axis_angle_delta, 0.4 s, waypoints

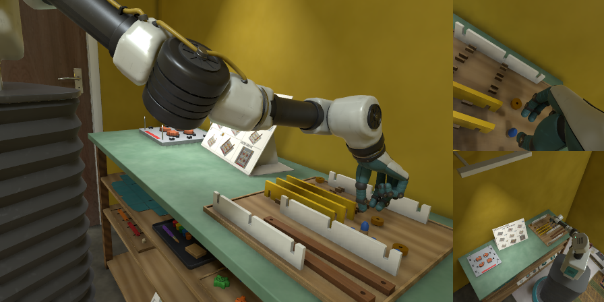R 409 -695 857, 0 1 -100, 81 -59 0, 24, tips 15 27 124, 24 66 125, 7 66 125, -10 40 66, -21 39 60. Base. Camera -260 -705 1126, 84 47 -27, 49 -87 5

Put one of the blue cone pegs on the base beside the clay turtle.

position: -0.4 0.2 -4.6; rotation: -0.73 -0.08 -0.68 0.7; gripper: 2.4; thumb: 0.0 0.0 0.0; index: 0.0 0.0 0.0; middle: 0.0 0.0 0.1; ring: 0.0 0.0 0.0
base: 0.0 0.0 0.0
